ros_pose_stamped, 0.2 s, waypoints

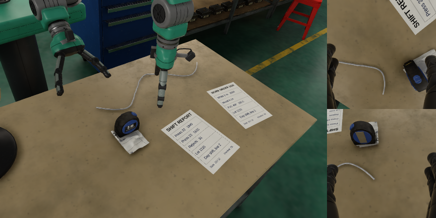R 591 -50 112, 78 -12 -62, -16 -99 -2, 126, tips 0 -75 146, 12 74 147, -12 74 147. L 747 117 108, 2 0 -100, 67 -75 1, 126, tips 0 76 146, 12 -74 147, -12 -74 147. Camera 1099 -372 602, -39 60 -70, 74 66 14
right_pose: {position: {x: 0.5912, y: -0.0500, z: 0.1116}, orientation: {x: 0.897, y: -0.079, z: 0.435, w: 0.026}}
right_gripper: {position: 0.1261}
right_thumb: {thumb_x: 0.0000, thumb_y: -0.0750, thumb_z: 0.1455}
right_index: {index_x: 0.0115, index_y: 0.0743, index_z: 0.1469}
right_middle: {middle_x: -0.0115, middle_y: 0.0742, middle_z: 0.1469}
left_pose: {position: {x: 0.7474, y: 0.1171, z: 0.1079}, orientation: {x: 0.934, y: 0.356, z: 0.007, w: 0.003}}
left_gripper: {position: 0.1261}
left_thumb: {thumb_x: 0.0000, thumb_y: 0.0755, thumb_z: 0.1457}
left_index: {index_x: 0.0115, index_y: -0.0744, index_z: 0.1469}
left_middle: {middle_x: -0.0115, middle_y: -0.0742, middle_z: 0.1469}

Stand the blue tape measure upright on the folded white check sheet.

right_pose: {position: {x: 0.5907, y: -0.0498, z: 0.1113}, orientation: {x: 0.898, y: -0.077, z: 0.432, w: 0.022}}
right_thumb: {thumb_x: 0.0000, thumb_y: -0.0749, thumb_z: 0.1456}
right_index: {index_x: 0.0115, index_y: 0.0742, index_z: 0.1470}
right_middle: {middle_x: -0.0115, middle_y: 0.0741, middle_z: 0.1470}
left_pose: {position: {x: 0.7378, y: 0.1298, z: 0.1209}, orientation: {x: 0.945, y: 0.327, z: 0.013, w: 0.000}}
left_thumb: {thumb_x: 0.0000, thumb_y: 0.0746, thumb_z: 0.1458}
left_index: {index_x: 0.0115, index_y: -0.0737, index_z: 0.1471}
left_middle: {middle_x: -0.0115, middle_y: -0.0741, middle_z: 0.1469}
